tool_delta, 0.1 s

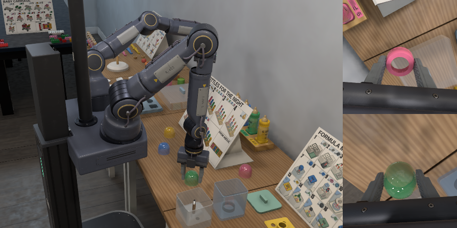R 102 881 1141, 0 100 0, 96 0 -27, 55. L 190 730 1826, 0 100 0, -98 0 18, 48. Base. Camera 954, 1 47 88, 100 -3 0

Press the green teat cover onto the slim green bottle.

R501501500500500500492 L499499501500500500492 B548490503
